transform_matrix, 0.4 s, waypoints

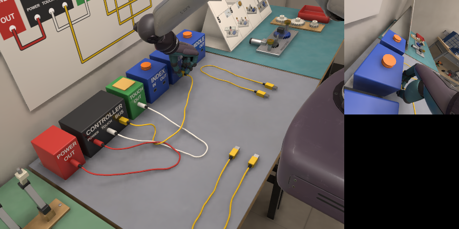R 628 -197 848, 4 -4 -100, -10 -99 3, 8, tips 13 35 124, 24 57 126, 6 58 125, -10 43 56, -22 42 51. Base. Camera 43 451 1394, 55 -54 -64, -75 -66 -8
matrix: 0.995 -0.098 0.035 0.628 -0.096 -0.995 -0.037 -0.197 0.039 0.034 -0.999 0.848; gripper: 0.008; thumb: 0.013 0.035 0.124; index: 0.024 0.057 0.126; middle: 0.006 0.058 0.125; ring: -0.010 0.043 0.056; little: -0.022 0.042 0.051
base: 0.000 0.000 0.000

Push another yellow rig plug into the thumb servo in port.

matrix: 0.995 -0.094 0.043 0.641 -0.092 -0.995 -0.035 -0.192 0.046 0.031 -0.998 0.849; gripper: 0.000; thumb: 0.016 0.052 0.118; index: 0.022 0.046 0.122; middle: 0.006 0.050 0.121; little: -0.021 0.041 0.052
